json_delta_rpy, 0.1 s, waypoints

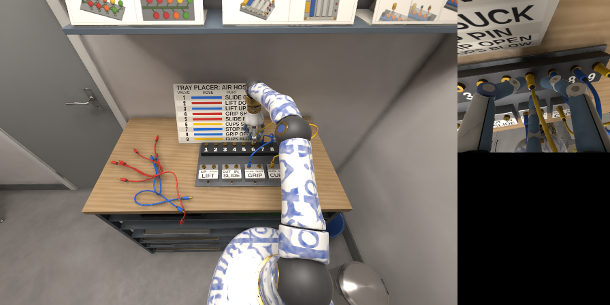R 653 26 86, -16 -10 -98, -57 -80 17, 28, tips 0 -22 146, 18 10 147, -19 11 146. Base. Head 0 50. Camera 17 151 733, 64 0 -77, 0 -100 0

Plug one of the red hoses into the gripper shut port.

{"arm": {"position": {"x": 0.0, "y": 0.2, "z": 57.6}, "rotation": {"roll": -0.4, "pitch": 0.3, "yaw": -0.1}, "grip": 0.18, "thumb": {"thumb_x": 0.0, "thumb_y": 0.6, "thumb_z": 0.0}, "index": {"index_x": -0.2, "index_y": -0.3, "index_z": 0.0}, "middle": {"middle_x": 0.5, "middle_y": -0.3, "middle_z": 0.0}}, "base": {"forward": 0.0, "left": -0.3, "turn_left": 0.0}, "head": {"pan": -0.2, "tilt": -0.1}}
